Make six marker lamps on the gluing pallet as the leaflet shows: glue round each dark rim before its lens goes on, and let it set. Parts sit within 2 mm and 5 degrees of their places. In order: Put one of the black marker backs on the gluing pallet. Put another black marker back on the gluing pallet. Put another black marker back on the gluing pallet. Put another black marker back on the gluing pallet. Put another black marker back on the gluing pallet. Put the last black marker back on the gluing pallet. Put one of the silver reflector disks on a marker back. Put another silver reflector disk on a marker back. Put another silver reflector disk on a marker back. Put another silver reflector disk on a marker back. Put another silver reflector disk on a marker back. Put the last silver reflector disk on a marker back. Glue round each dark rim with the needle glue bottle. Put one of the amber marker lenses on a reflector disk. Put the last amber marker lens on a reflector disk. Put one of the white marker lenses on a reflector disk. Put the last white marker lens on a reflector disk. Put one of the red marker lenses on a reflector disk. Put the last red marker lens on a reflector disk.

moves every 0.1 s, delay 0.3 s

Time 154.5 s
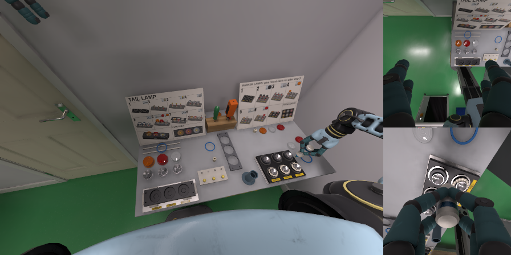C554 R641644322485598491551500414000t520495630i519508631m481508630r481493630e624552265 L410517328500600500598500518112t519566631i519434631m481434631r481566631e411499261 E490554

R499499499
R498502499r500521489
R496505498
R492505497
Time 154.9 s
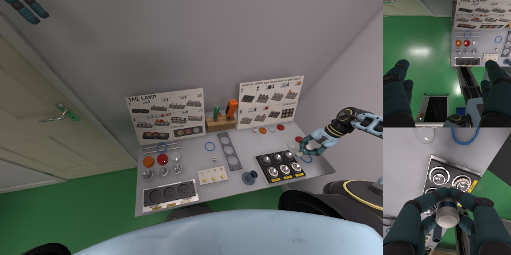C554 R641644323485599491551500414000t520495630i519508631m481508630r481493630e624552265 L410517328500600500598500518112t519566631i519434631m481434631r481566631e411499261 E490554

R489504497
R487501499
R486500501
R487499504
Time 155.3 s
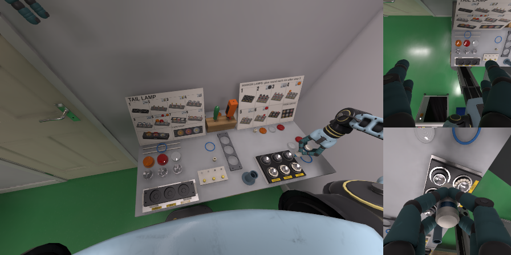C554 R640645323485599491551500414000t520495630i519508631m481508630r481493630e624553265 L410517328500600500598500518112t519566631i519434631m481434631r481566631e411499261 E490554

R488499506
R490499508t499508496i500485493m500487494r500515493
R492499510
R495499511
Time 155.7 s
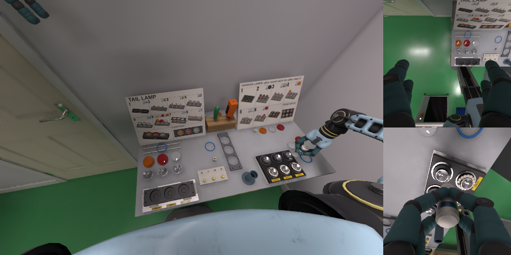C554 R636646323486599491551500414000t520495630i519508631m481508630r481493630e624552265 L410517328500600500598500518112t519566631i519434631m481434631r481566631e411499261 E490554

R497499512
R499499511t499509496i500483492m500485493r500516492
R502498511t499510495i500481490m500483491r500518490
R504498511501500500500t499512494i500479489m500481490r500520489
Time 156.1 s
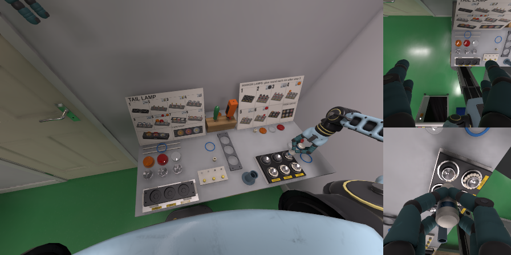C554 R634646326485598491551500414000t520495630i519508631m481508630r481493631e624554266 L410517328500600500598500518112t519566631i519434631m481434631r481566631e411499261 E490554

R507498509i500478488m500480489r500521488
R509499507
R510499505
R511499503
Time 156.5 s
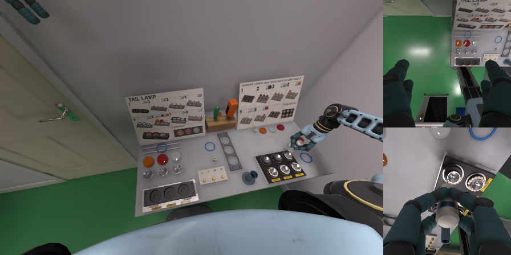C554 R634646330485598491551500414000t520495630i519508631m481508630r481493630e623556269 L410517328500600500598500518112t519566631i519434631m481434631r481566631e411499261 E490554

R512499500
R512499498t499508496i500485492m500486493r500515493
R512499495
R510499493
